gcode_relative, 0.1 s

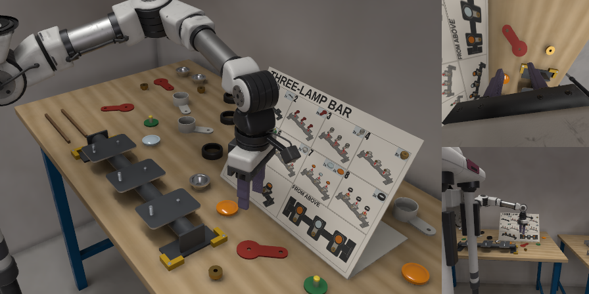R 556 -456 133, -1 0 -100, -92 -40 1, 50. Base. Camera 82 -1007 711, 50 68 -54, 80 -59 -1

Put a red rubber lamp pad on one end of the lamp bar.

G91 G1 X3.8 Y-9.8 Z-13.5 A0.2 B0.1 C4.6 S49.9
